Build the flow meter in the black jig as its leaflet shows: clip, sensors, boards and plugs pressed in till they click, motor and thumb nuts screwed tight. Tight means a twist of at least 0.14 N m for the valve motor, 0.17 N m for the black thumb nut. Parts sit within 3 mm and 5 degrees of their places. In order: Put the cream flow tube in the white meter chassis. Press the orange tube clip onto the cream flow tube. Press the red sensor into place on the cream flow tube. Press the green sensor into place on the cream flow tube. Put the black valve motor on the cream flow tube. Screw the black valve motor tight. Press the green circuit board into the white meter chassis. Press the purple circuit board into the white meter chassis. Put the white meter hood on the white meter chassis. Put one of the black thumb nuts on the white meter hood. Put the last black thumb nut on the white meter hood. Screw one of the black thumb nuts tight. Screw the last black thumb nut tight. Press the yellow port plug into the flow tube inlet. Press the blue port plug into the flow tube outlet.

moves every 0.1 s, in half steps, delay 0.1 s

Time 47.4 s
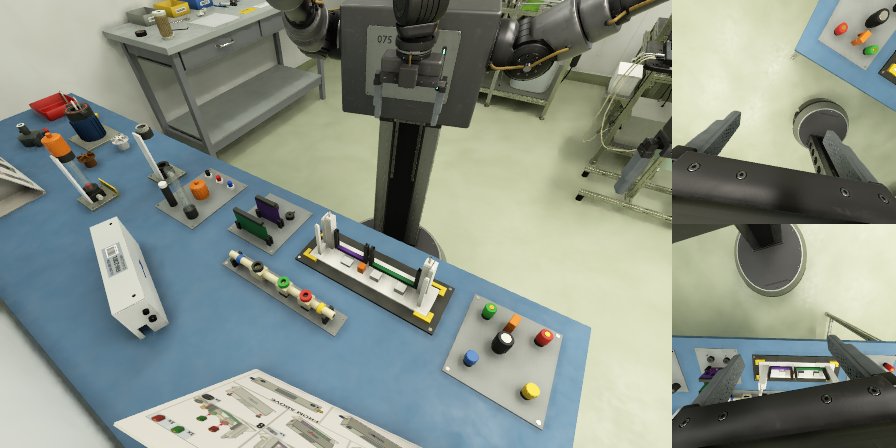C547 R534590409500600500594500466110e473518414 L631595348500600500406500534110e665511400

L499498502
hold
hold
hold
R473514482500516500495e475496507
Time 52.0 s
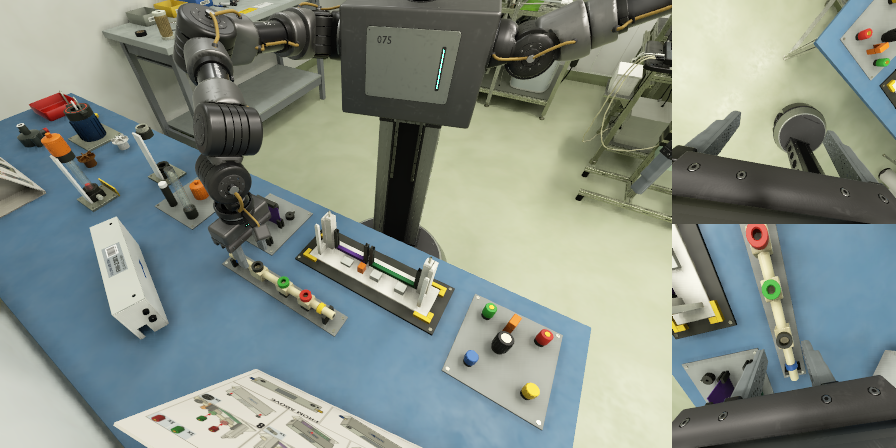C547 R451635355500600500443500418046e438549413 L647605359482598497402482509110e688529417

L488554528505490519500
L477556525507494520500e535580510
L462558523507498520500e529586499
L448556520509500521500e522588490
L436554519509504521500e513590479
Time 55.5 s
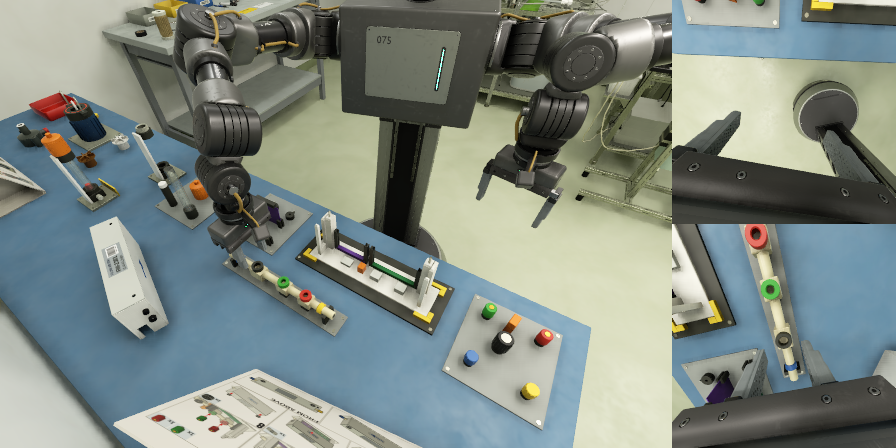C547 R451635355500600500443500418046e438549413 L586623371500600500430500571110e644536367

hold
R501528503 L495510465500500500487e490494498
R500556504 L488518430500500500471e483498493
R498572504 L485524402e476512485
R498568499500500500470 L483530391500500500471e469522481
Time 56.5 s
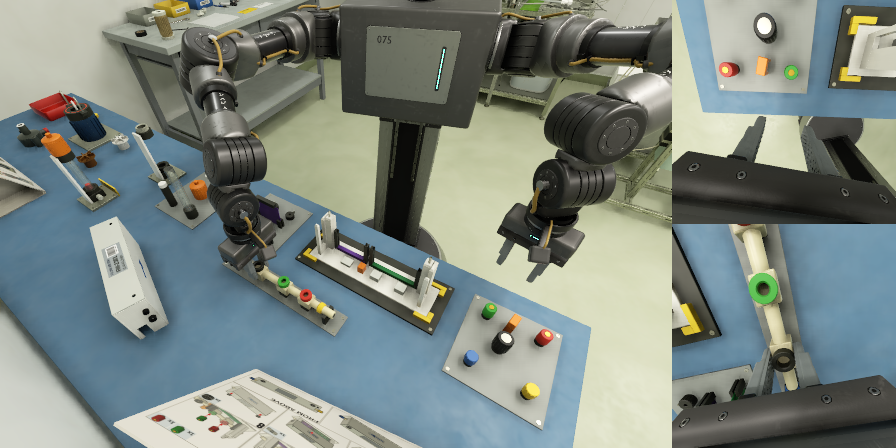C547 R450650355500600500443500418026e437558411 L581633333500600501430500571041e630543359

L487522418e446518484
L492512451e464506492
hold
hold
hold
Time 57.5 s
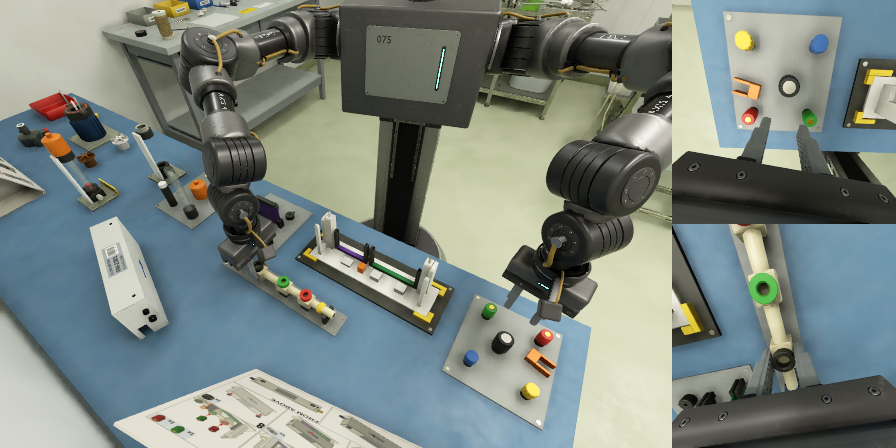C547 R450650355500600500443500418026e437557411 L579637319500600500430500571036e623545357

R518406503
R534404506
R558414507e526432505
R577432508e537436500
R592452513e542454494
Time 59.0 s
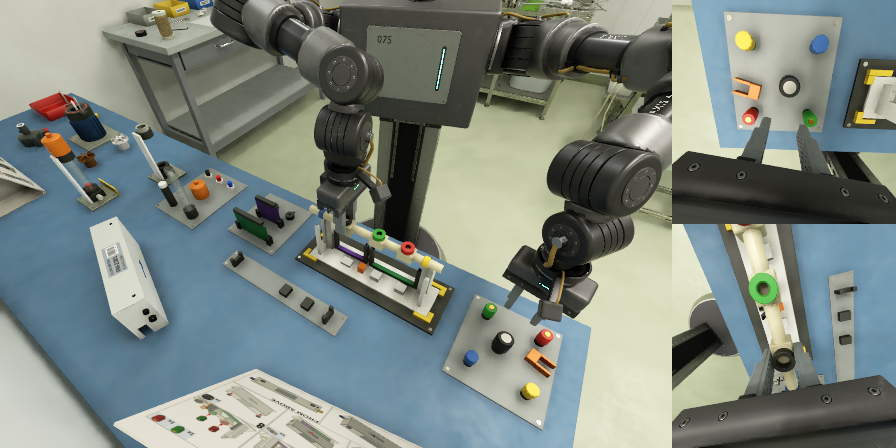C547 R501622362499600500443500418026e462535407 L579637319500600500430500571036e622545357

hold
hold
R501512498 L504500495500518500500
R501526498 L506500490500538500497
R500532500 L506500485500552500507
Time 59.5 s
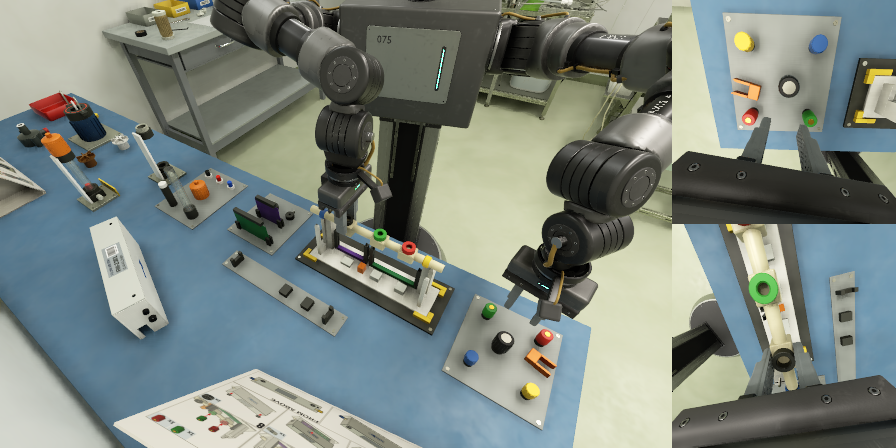C547 R501623362500600500443500418026e462536406 L579637319500600500436500576036e622545357

R500532500 L507500483500560500500
R499540502 L510498482500562500500e494504498
R499550502 L509498484500562500495
R502558501 L511500483498562499500
R502560501 L510500482498562499500e496506498
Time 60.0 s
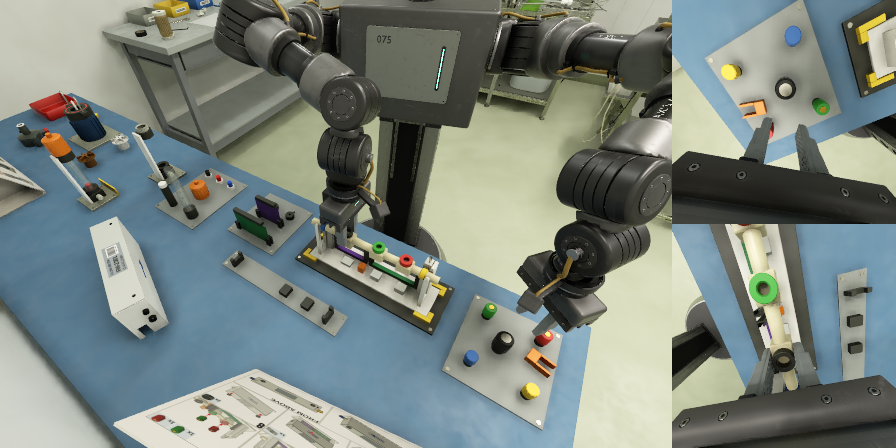C547 R501634362500600500443500418026e462544404 L581637314500600500483500599028e620545357

R502554501 L510498482500562500500e496506498
R502544501 L511500483500562500496e497510497
R501532503 L511498483500562500500e494506498
R499522502 L511500485500562500496
R501512503 L510498482498562499500e493506497
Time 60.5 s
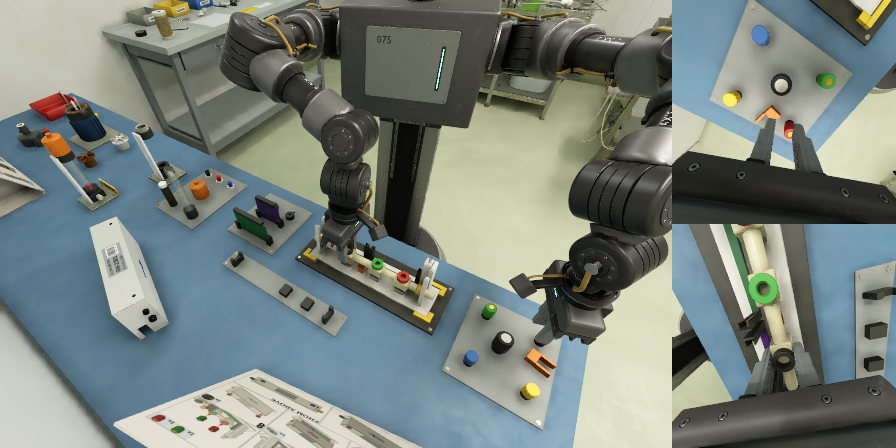C547 R501646362499600500443500418026e462552402 L584637310500600500538500593020e619547356

R502502501 L509498484498560499500
L508500486500554500500
L507500488500544500500e494506498
L505498493500528500500e499510497
L503500499
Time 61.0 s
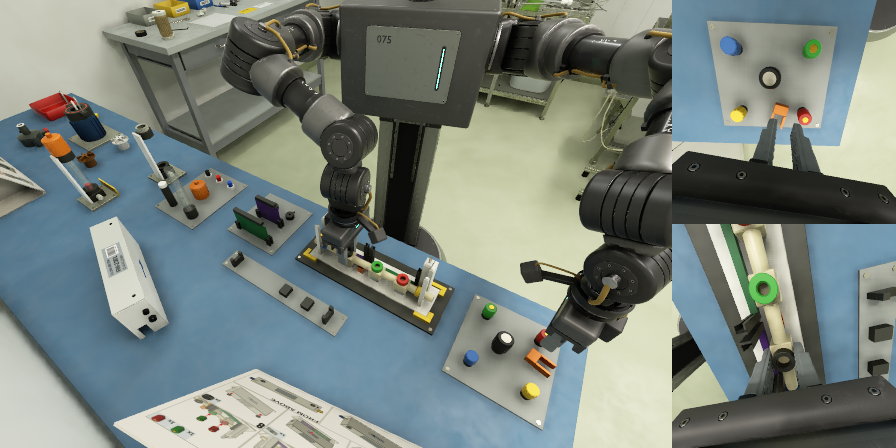C547 R501647362500600500443500418026e462552402 L586636306500600500575500566020e618548356

hold
hold
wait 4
L501498503
hold
hold
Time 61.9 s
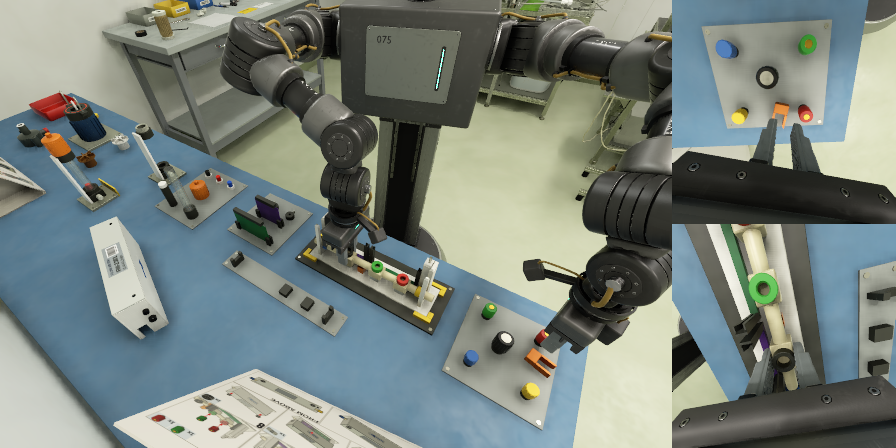C547 R501647362500600500443500418026e462552402 L586637306500600500577500564020e618548356

hold
R501500503500500500516
hold
hold
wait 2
R498500499
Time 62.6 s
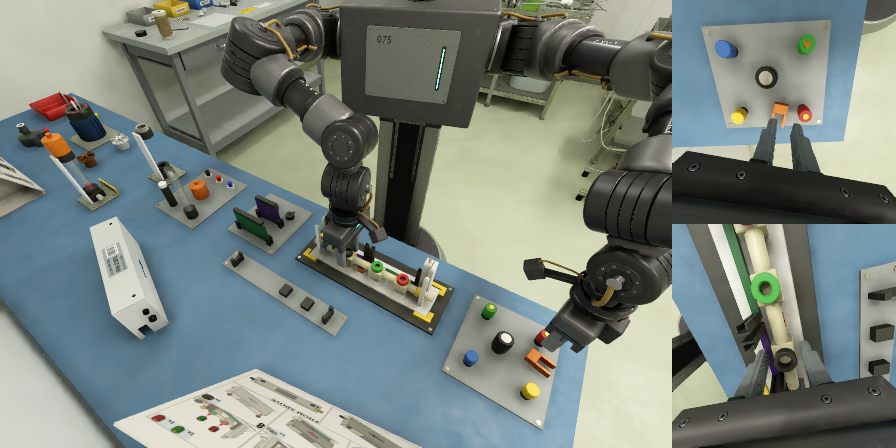C547 R501647362500600500443500418042e462552402 L586636306500600500577500564020e618548356

R498480499 L498500499495500496500
R498444499 L498502499489500491500
R495408502 L496504498482500486504
R485392509 L498506499477500482500
R468392515 L496508500474500478500
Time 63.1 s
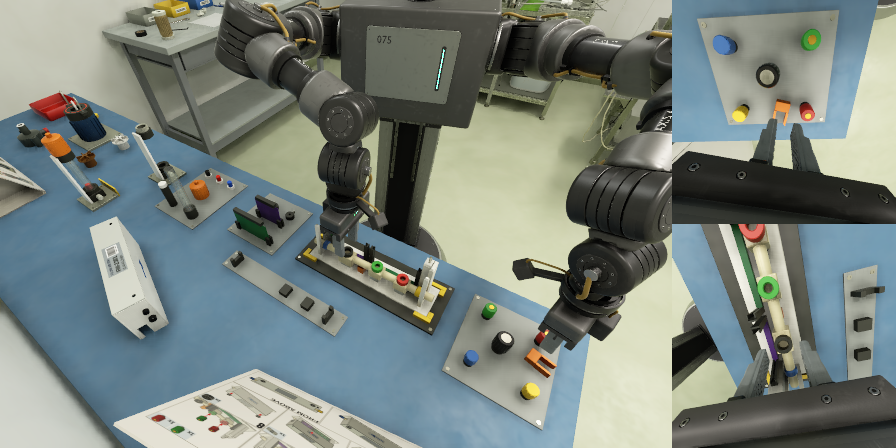C547 R500632362500600500443500418042e460541405 L586638305509599489577500564024e618547356

R442404524 L496508500473500478500
R421426532501500498496 L496508498474500478506
R405454540e423460554 L496506498474500478500
R395478545 L496506500476500479500
R392496546502500501500 L496504500479500483500
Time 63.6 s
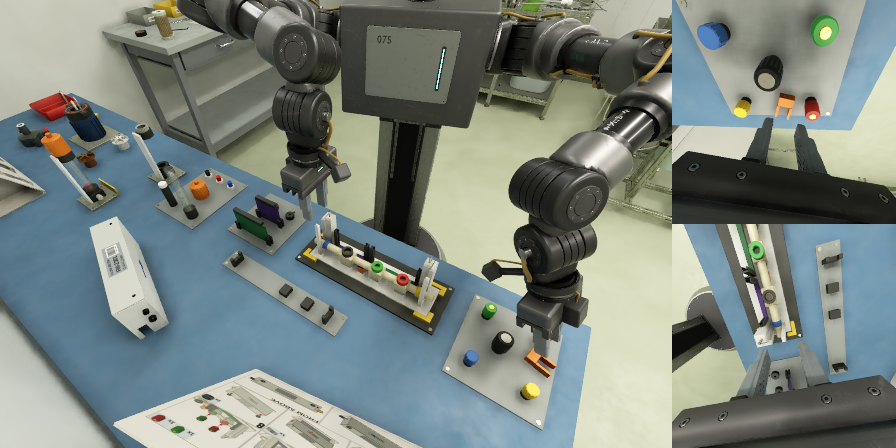C547 R480615371501600499443500418038e443529418 L585639305527590467577500564030e610547356

R392510546502500501492 L498504499486500488500
R389518547
R392524546
R395530545
R409540540
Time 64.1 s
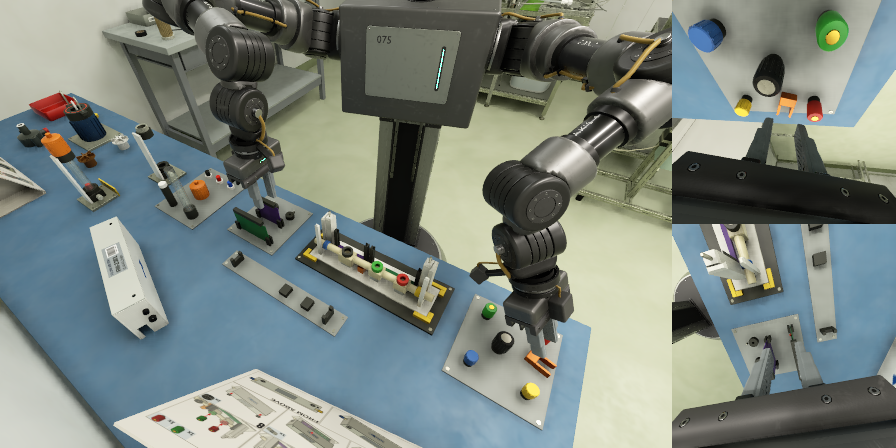C547 R452620382501600500443500418030e422533433 L585640305532587462577500564030e607548356

R430552532
R455546518e475522518
R482524506
R497504501
hold
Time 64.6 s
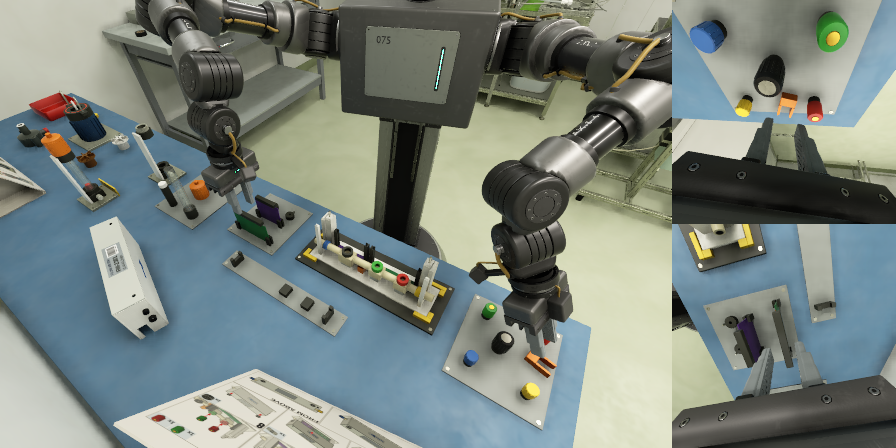C547 R441628386500600500443500418030e415537438 L585640305532587462577500564030e607548356

hold
L499514502
L499532502
L501538503
L501536503
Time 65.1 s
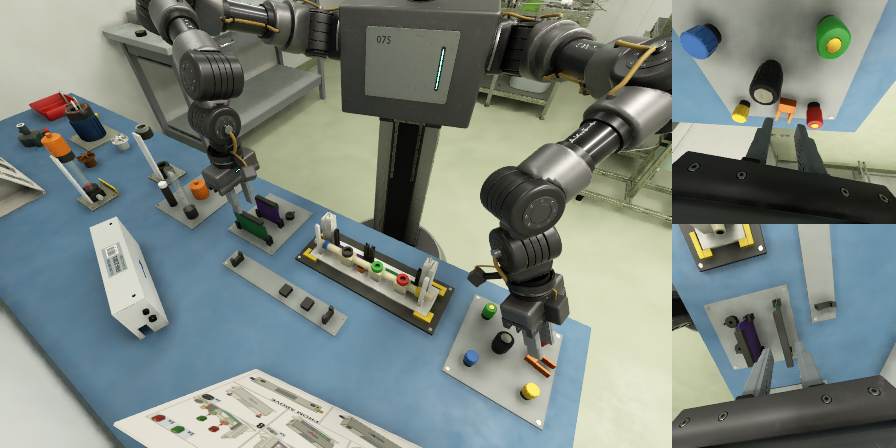C547 R441628386500600500443500418030e415537438 L585645305532587462577500564030e606551355

L500532500
L500530500e488514497
R500500500 L500520500e490510498
L500512500
hold
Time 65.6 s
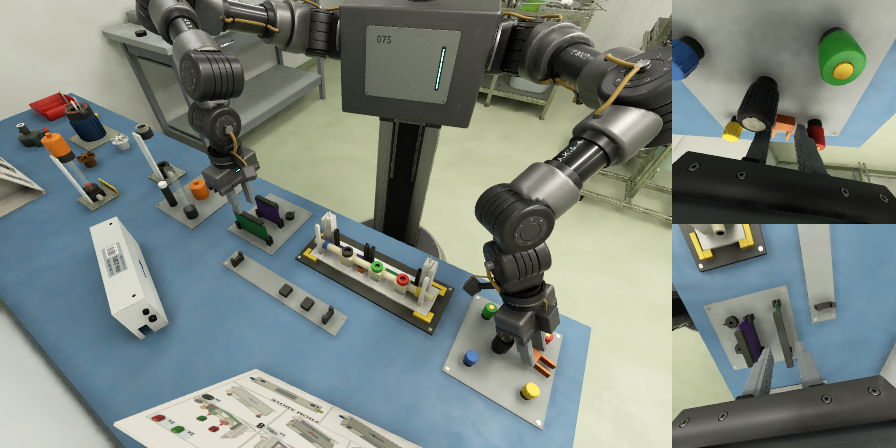C547 R441629386500600500443500418030e415537438 L585651305532587462577500564030e605555354

hold
L501500503500498500484
L499500502
hold
hold
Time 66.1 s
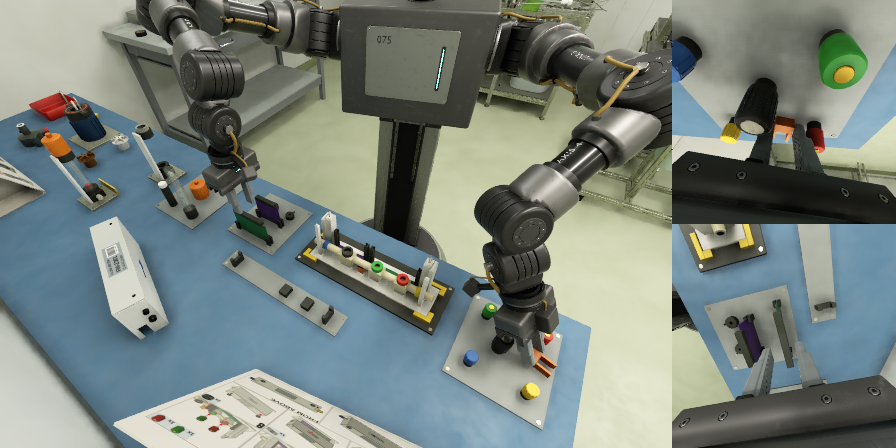C547 R442628386500600500443500418030e415537438 L585651305533587462576500565024e605555354

hold
hold
L500466500
L498434504501500503500
L496412514508494508500
L495416526518488514500
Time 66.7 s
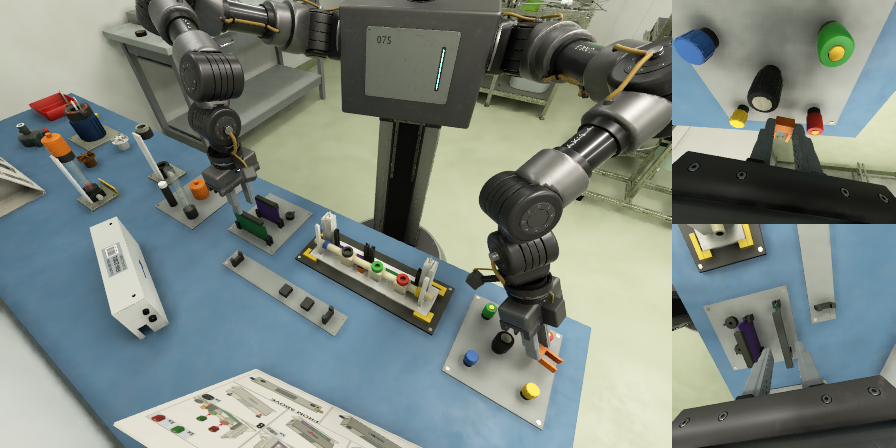C547 R442628386500600500443500418030e415537437 L584641307531588464575500566024e608548355

L489434537527480524500
L485460546534474534500
L482488553536470539500e557498504
L479500554534470543500e568510504
L476506557533468546500
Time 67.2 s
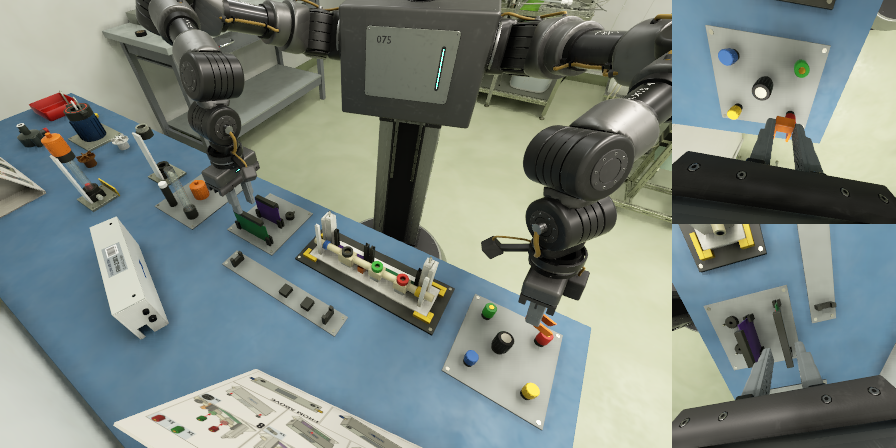C547 R442628386500600500443500418030e415537438 L580632318508599493559501581024e620543358

L476506557532468548500
L478504553528470551500
L476506553528470553500
L475506550523470553500
L475506550521468554500
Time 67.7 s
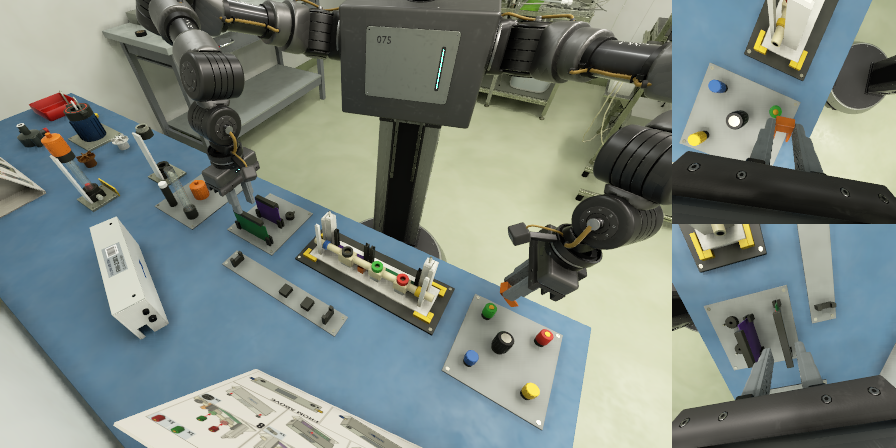C547 R442628386500600500443500418030e415537438 L574633331465593513535501594024e645556361

L475504548517468557500
L476506546515468558500e607574560
L477508545511470557500
L478514543507470555500
L483522534504474547500
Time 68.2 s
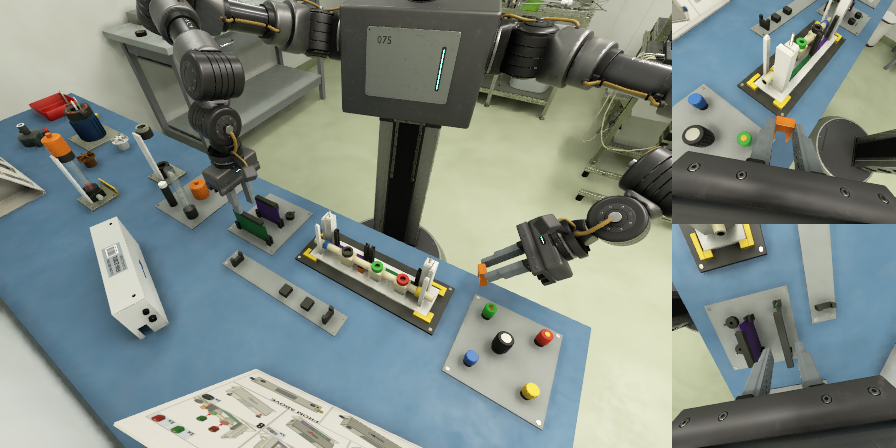C547 R442628386500600500443500418030e415537438 L567635343424564506509501600024e670574376

L489528526503480538500
L495522513501488522500
hold
hold
hold
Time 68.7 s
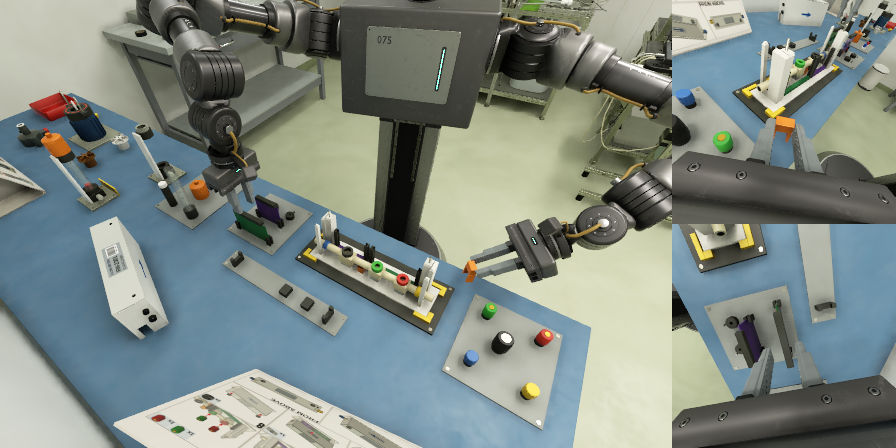C547 R442628386500600500443500418030e415537438 L566639346413550499499500600024e675581381

hold
hold
L500514500
L499526502
L499532502
L500528500
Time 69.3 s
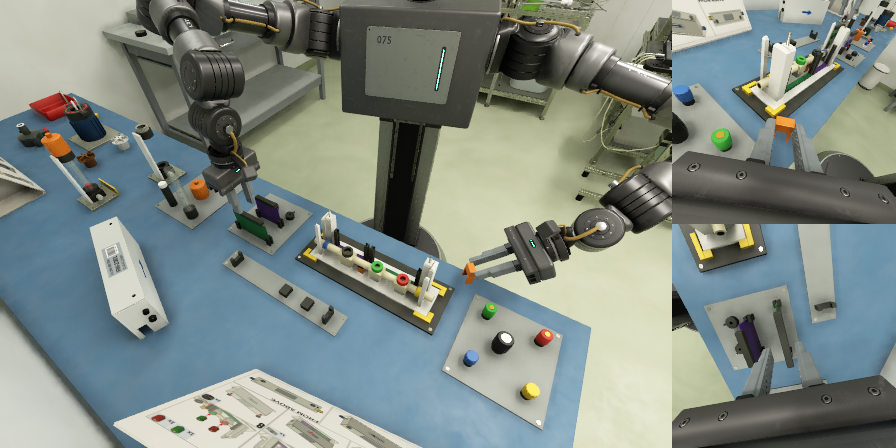C547 R442628386500600500443500418030e415537438 L566642346413550499499500600024e675583381

L502522501
L502516501
L500508500
hold
hold
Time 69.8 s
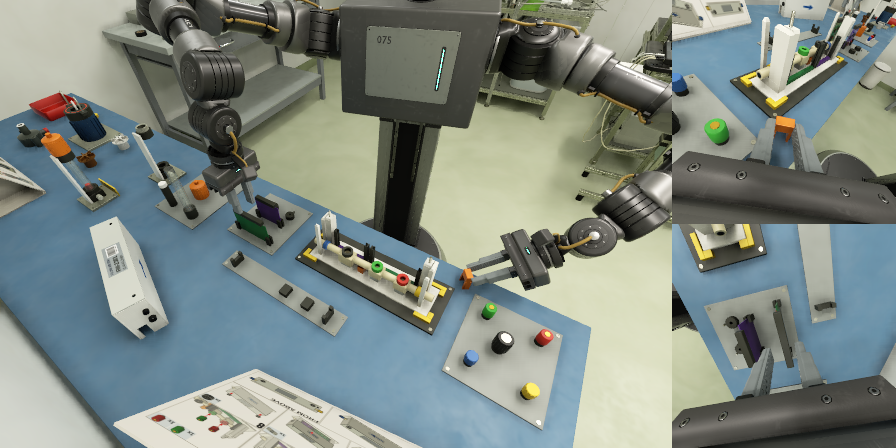C547 R442628386500600500443500418030e415537438 L566646346413550499499500600024e674584380

L500502500500500500514
hold
hold
hold
hold
hold
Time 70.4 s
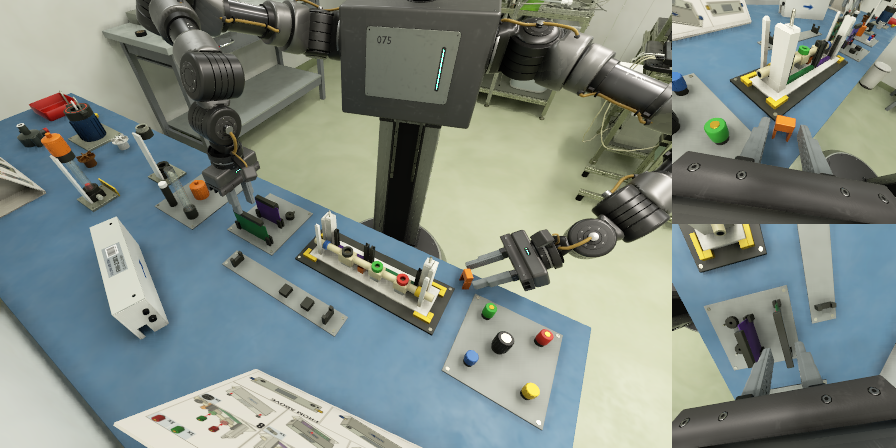C547 R442628386500600500443500418030e415537438 L566647346413550499499500600038e674585380

L500480500501502498500
L500446500
L498430504499512491500
L497438507498530480500e474446469
L496458509495546470500e447440445
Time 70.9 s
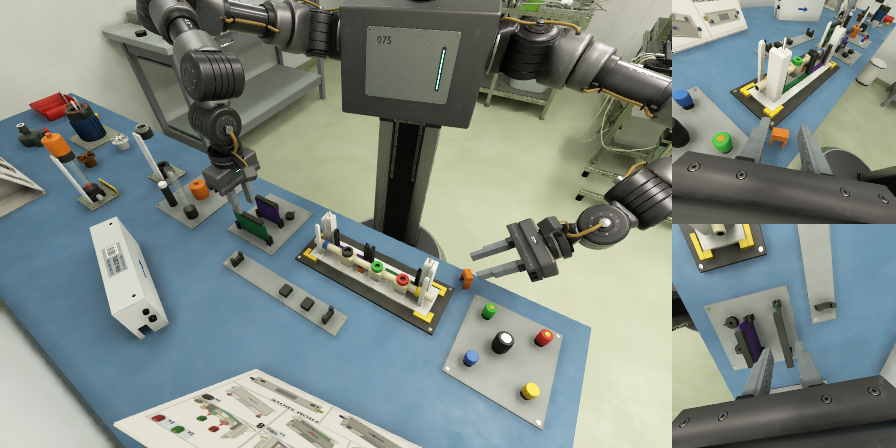C547 R442628387500600500443500418030e415537437 L566635347417556507508500600038e673578379

L497476507493554465500e424436438
L499492508489558463500
L501496507485560463500
L503502508481560464500
L502504505478558465500
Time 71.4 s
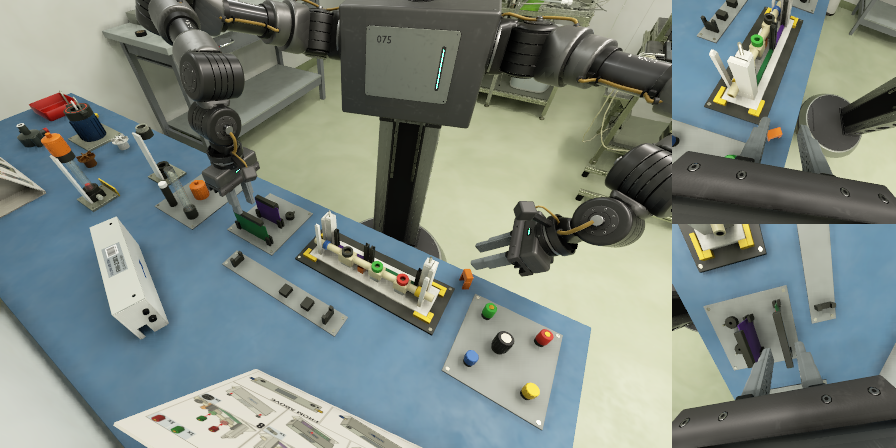C547 R442628386500600500443500418030e415537437 L566632349448579533555501584038e652562364

L502508501475560468500
L501510498471560471500
L502512496467560475500e409444484
L502512496465558479500e423450492
L500512494464558483500e434458496
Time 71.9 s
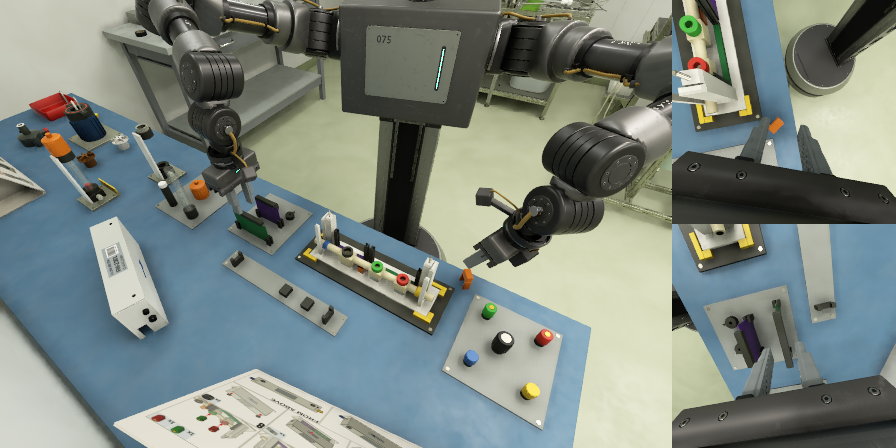C547 R442628386500600500443500418030e415537437 L566635348486595527589501545038e629548358

L497510492465556485500
L495510491465554490500
L494510493467548495500
L496506494477534499500
L499502497487518499500
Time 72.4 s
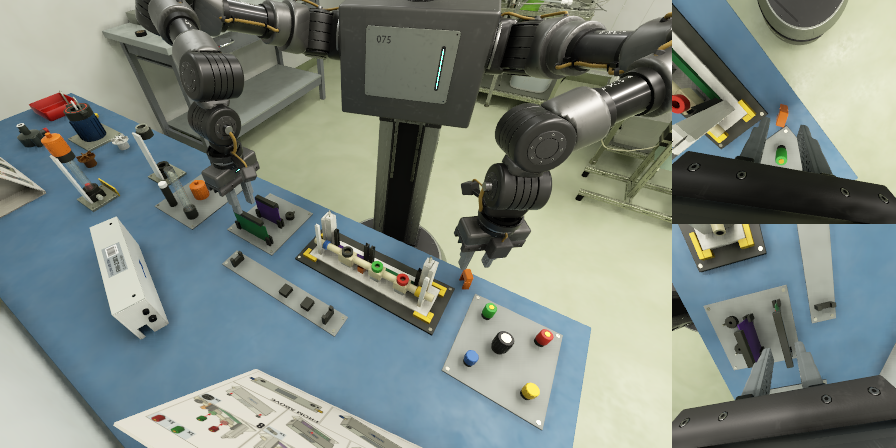C547 R441628386500600500443500418030e415537437 L565637346500600502600500503038e620542358

hold
hold
hold
hold
L500520500
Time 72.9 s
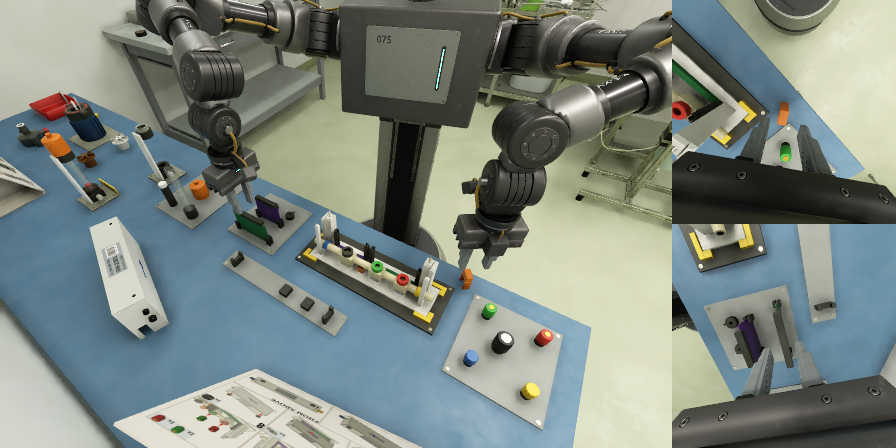C547 R442628386500600500443500418030e415537437 L565638346500600500600500500038e620542358

L497540501
L498550499
L498544499
L500528500
hold
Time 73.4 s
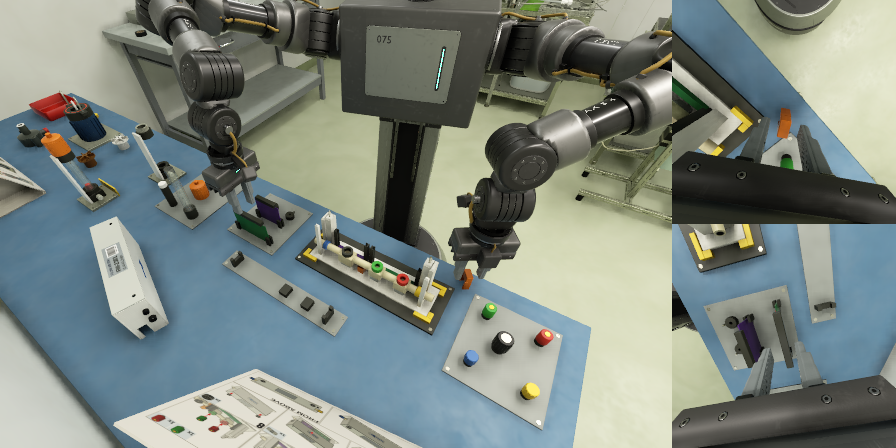C547 R442628386500600500443500418030e415537437 L565647346500600500600500501038e618549356

hold
L499500502500500500469
L500500500
hold
hold
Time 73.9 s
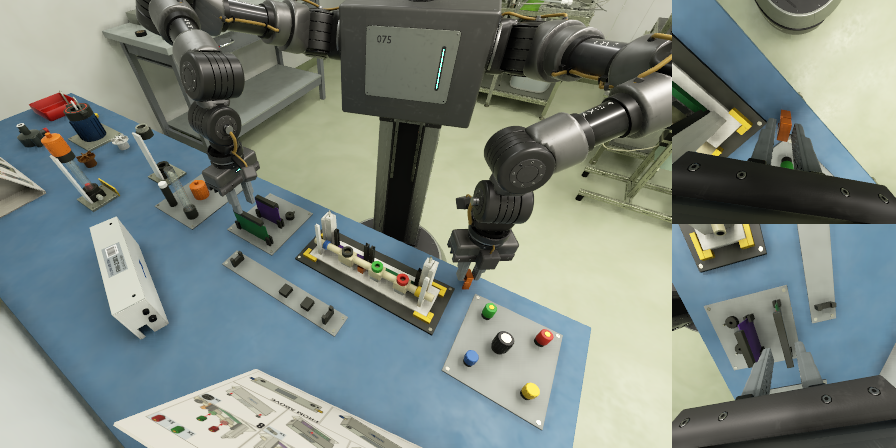C547 R442628386500600500443500418030e415537437 L565648346500600500600500501013e618549356

hold
hold
L500494500
L497466501e501472507
L495436502e505452513
L488410504500504500500e499438519
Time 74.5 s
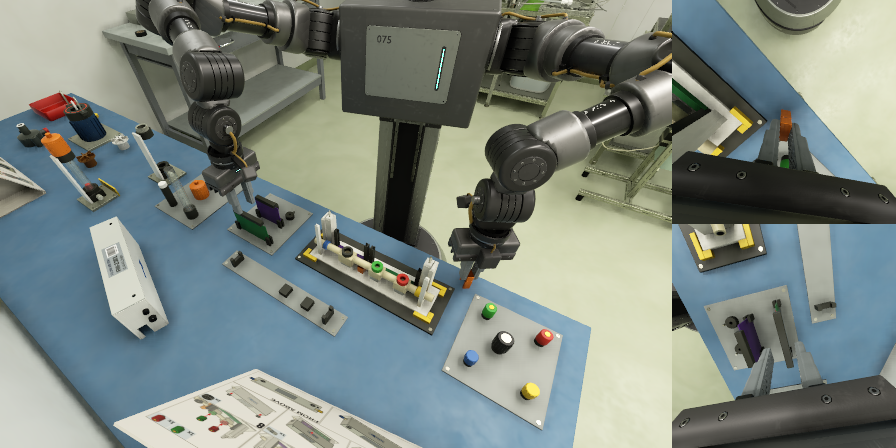C547 R442628386500600500443500418030e415537437 L565643346500600500600500501013e618544357

L478400506500508500500e491432522
L460400507500512500500e474436521
L444410509501516498500e455444520
L426432512501522498500e434456518
L409452516500528500500e418466515
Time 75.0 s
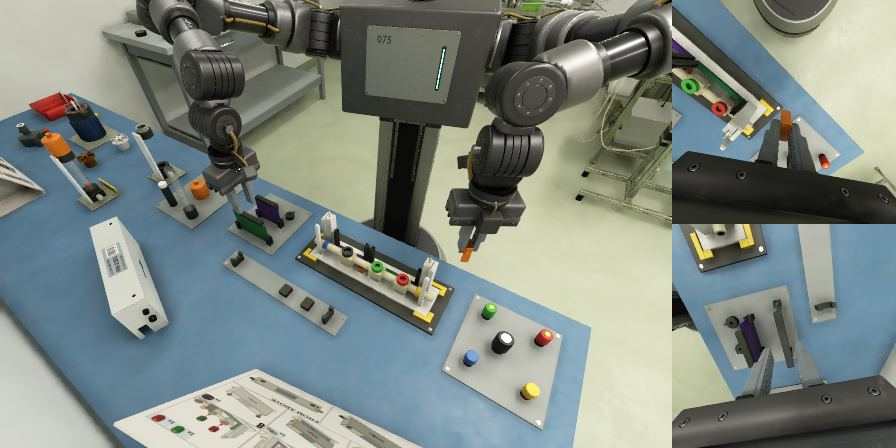C547 R442628386500600500443500418030e415537438 L555620348500600500600500491013e610529362

L399476518500532500500e408482513
L395492519500534500500e401494515
L395508519500534500500e398506516
L395516519500532500500e399512518
L396524519500532500500e400520521
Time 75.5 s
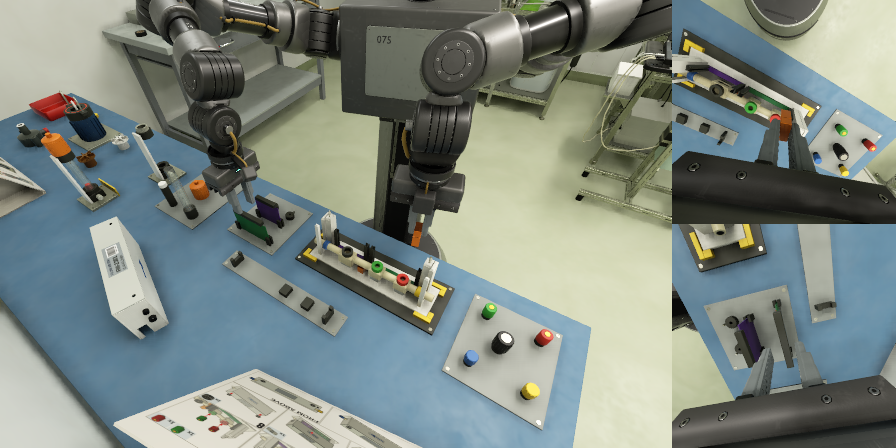C547 R442628386500600500443500418030e415537437 L529616352501600500593499463013e584528366

L403532518499530502500e406524523
L422540515499524502500
L445544512499518502500
L472532504
hold
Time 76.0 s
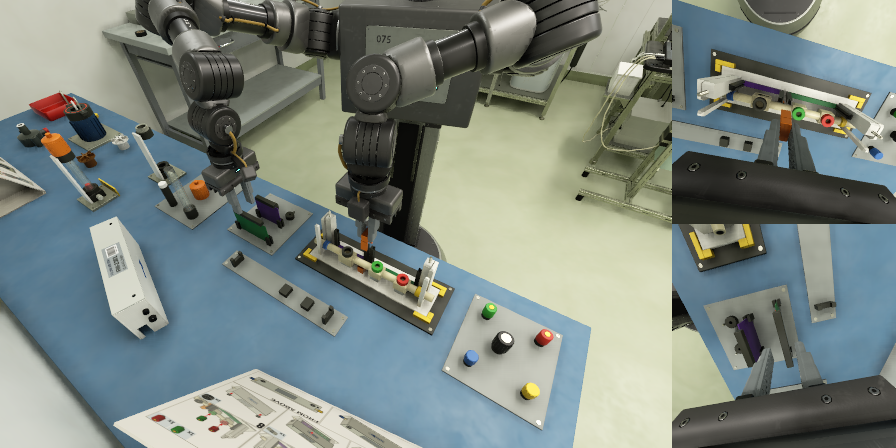C547 R441628386500600500443500418030e415537437 L509625356501600500583499444013e566535370

hold
hold
hold
L500514500
L503530499
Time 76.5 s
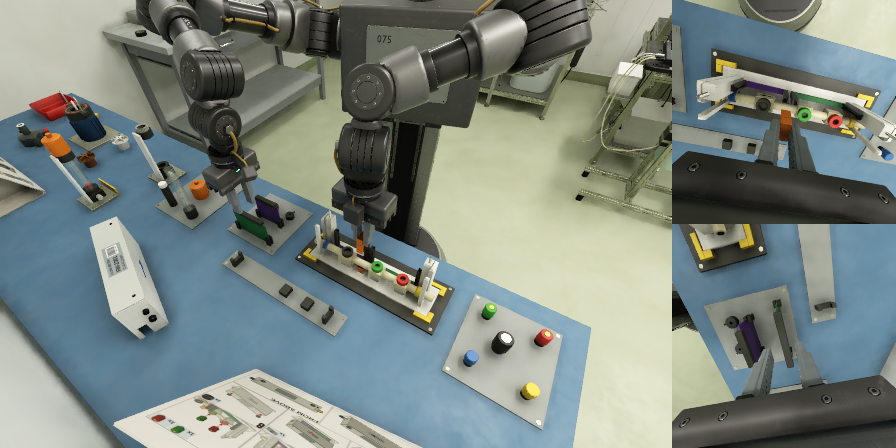C547 R442628386500600500443500418030e415537437 L509626356500600500583500444013e566536370

L503538499
L503538499
L500534500
L500532500
L500528500
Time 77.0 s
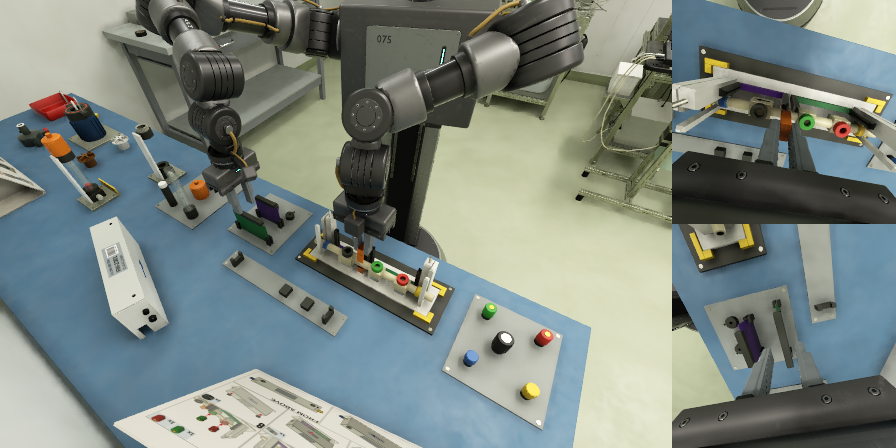C547 R442628386500600500443500418030e415537437 L509635356500600500583500444013e565542368

L502528501
L500526500
L500524500
L500520500
L502518501
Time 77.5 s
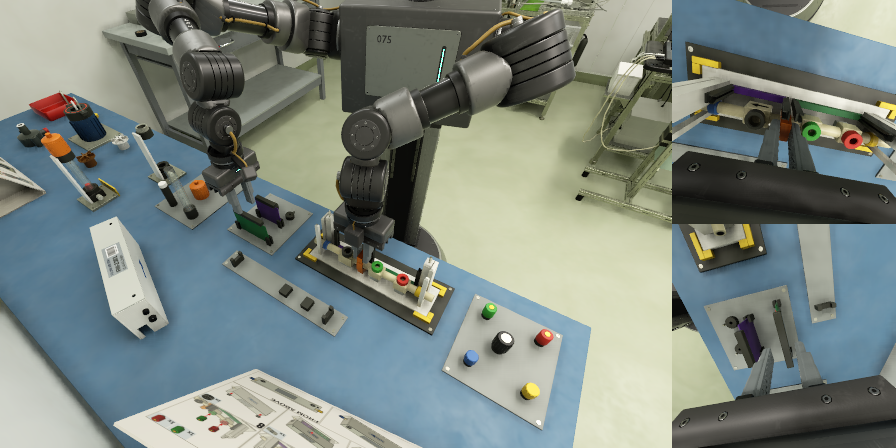C547 R442628386500600500443500418030e415537437 L509642356500600500583500444013e565546367

L502514501
L501512503
L501504503
L501494503
L501492503
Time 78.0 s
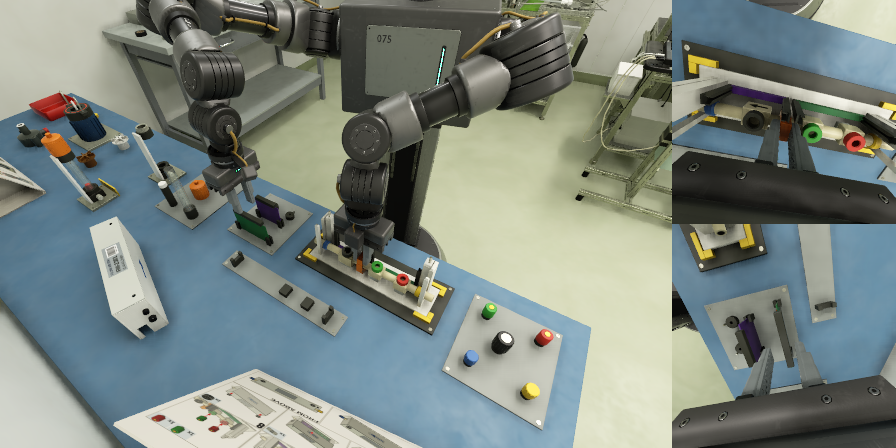C547 R442629386500600500443500418030e415537437 L509642355500600499583500444013e565546367

hold
hold
hold
hold
hold
L502498501
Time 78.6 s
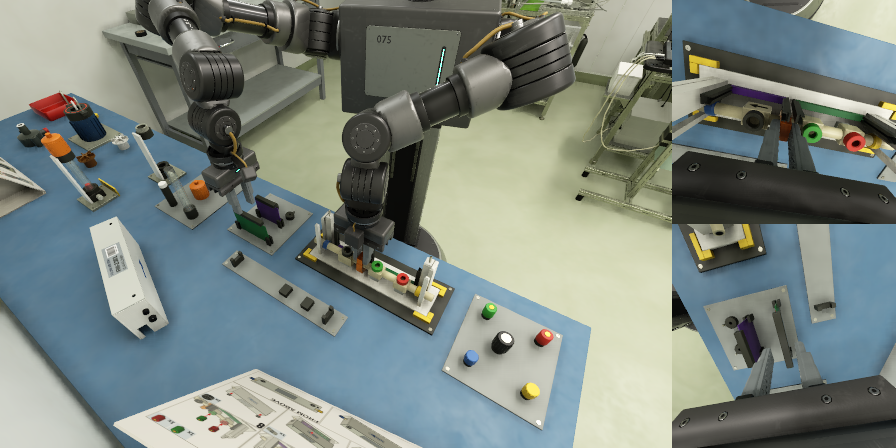C547 R441628386500600500443500418030e415537437 L509642356500600499583500444013e565546367

L502500501501500498515
hold
L501498503
hold
L502496501
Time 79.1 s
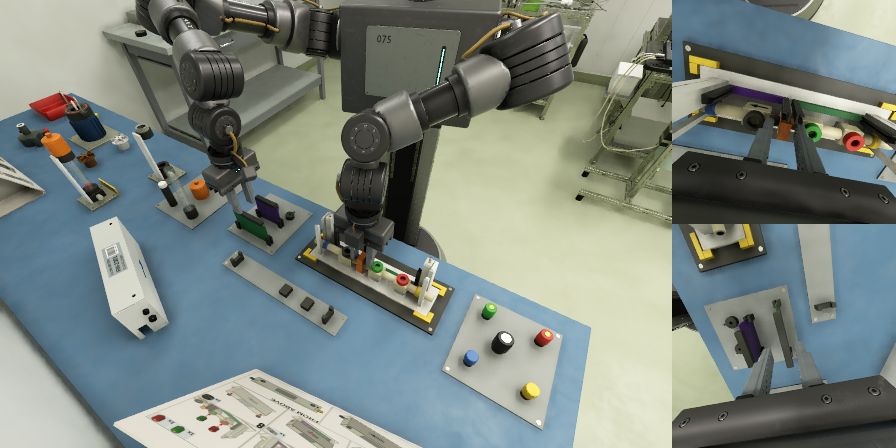C547 R442628386500600500443500418030e415537437 L509642356500600500583500444028e564546367

L501468498
L503436499
L513410495500494500500
L530406486500484500500
L555420473500470500500
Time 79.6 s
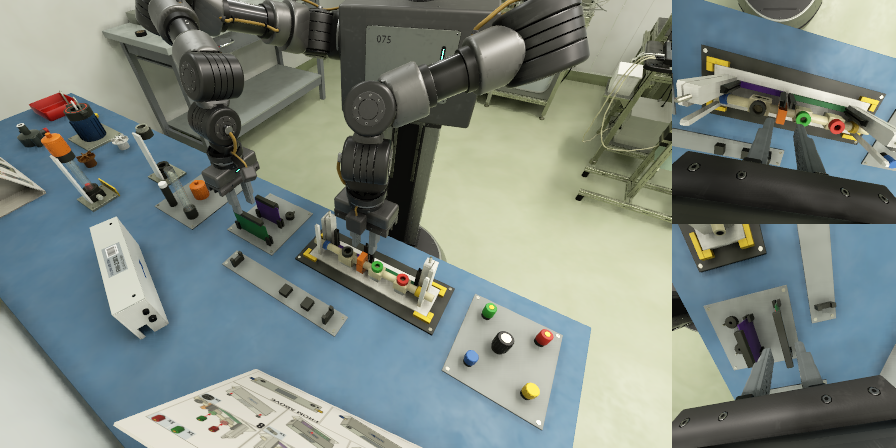C547 R441628387500600500443500418030e415537437 L512626354500600499585500448028e569536368

L575440460502460501504e573460487
L590462451502452501500
L595480449500448500500
L597494450501448498500
L597500450501448498503
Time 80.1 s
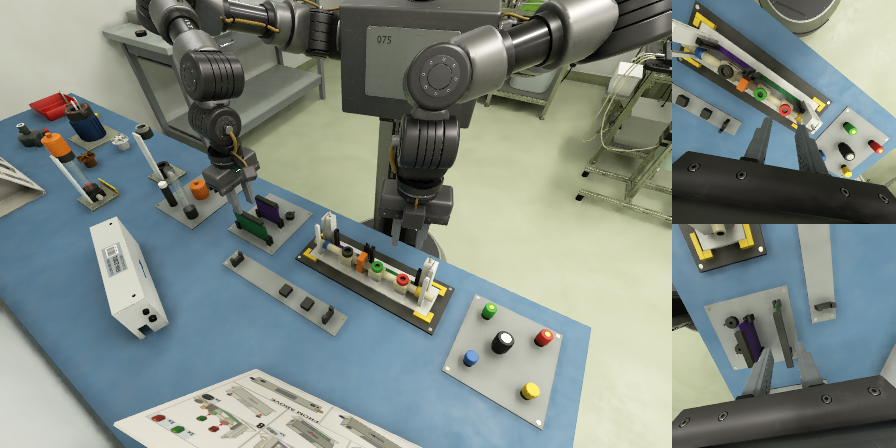C547 R442628386500600500443500418030e415537438 L534617343500600500599500487032e590531363

L597508450500446500500
L597512450500446500500
L595516449500448500500e572514489
L594518451501448498504
L594522451499448497500
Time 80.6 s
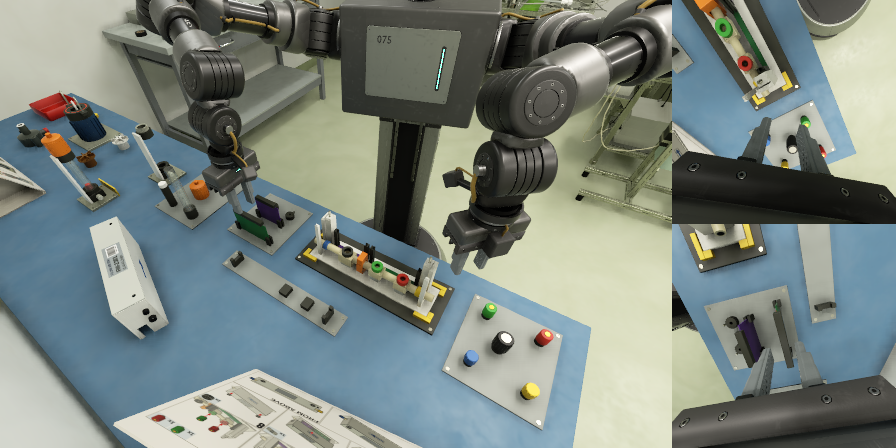C547 R442628386500600500443500418030e415537437 L558620330500600500594500534039e610535360

L594524451498448499503
L594528451500448500500
L592534452500450500500
L586546456500452500500
L581554458498456499500
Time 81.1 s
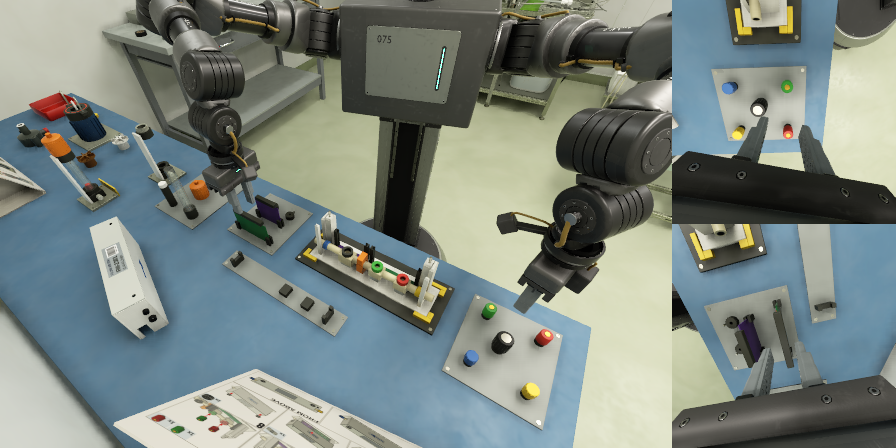C547 R442628386500600500443500418030e415537437 L582628318500600500570500572042e625543358

L559560468498468499500
L539560479500480500500e513534495
L516540492500490500500
L505516498
hold
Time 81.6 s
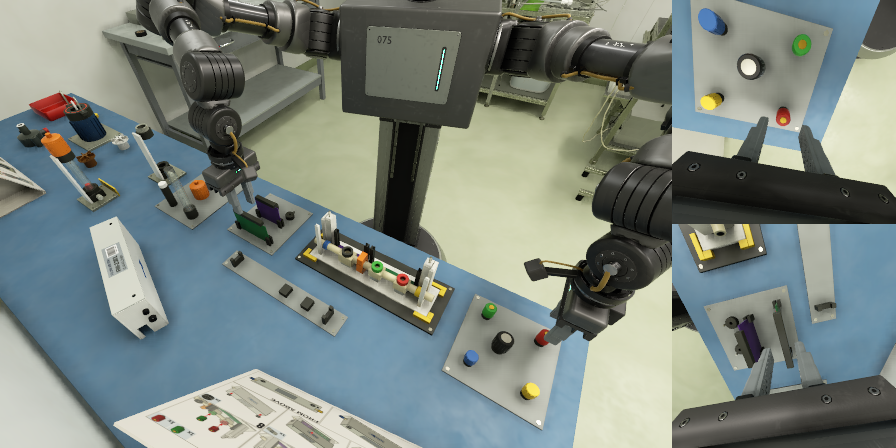C547 R442628386500600500443500418030e415537438 L591640313500600500556500583042e629550357

hold
hold
L500520500
L498540499
L500552500
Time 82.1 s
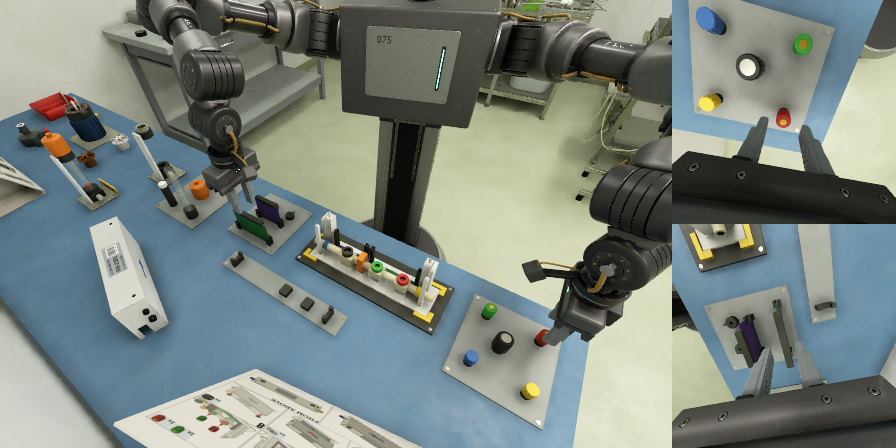C547 R442628386500600500443500418030e415537438 L591644313500600500556500583042e629553357

L500546500
L500530500
L499510502
hold
L499498502500500500469
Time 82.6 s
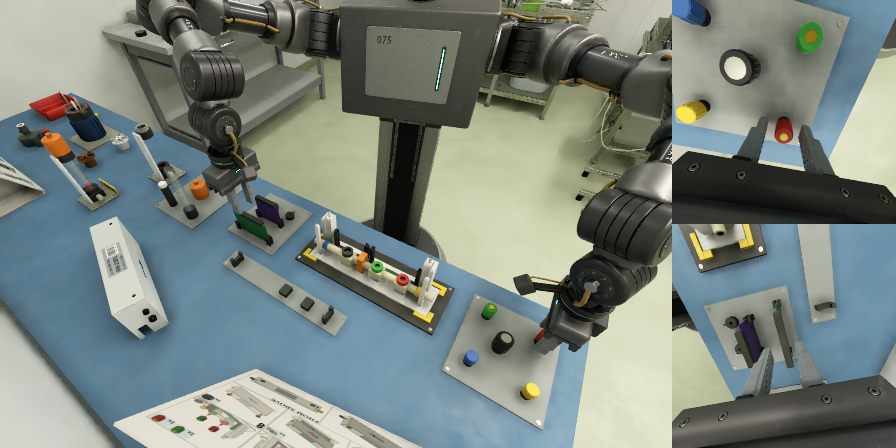C547 R442628386500600500443500418030e415537438 L591650313500600500556500583042e628557356

L500500500
hold
hold
hold
hold
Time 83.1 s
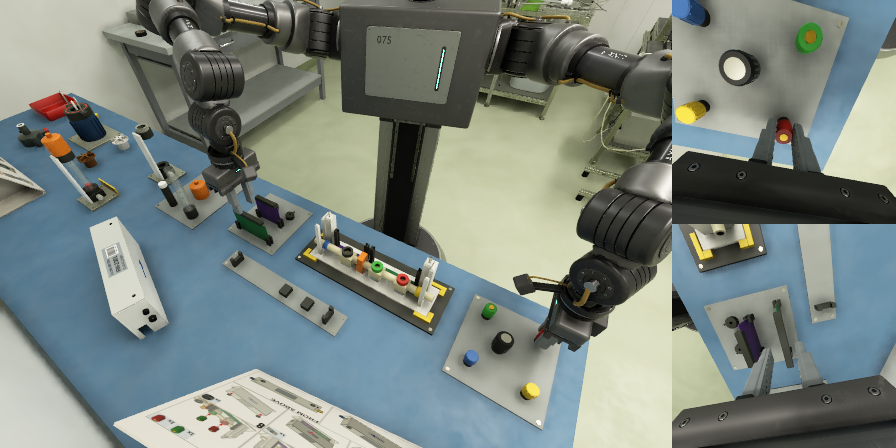C547 R442628386500600500443500418030e415537438 L591650313500600500556500583021e628557356

L497494501
L489466506
L473436513
L445420527
L426420536
L413430542e450446505
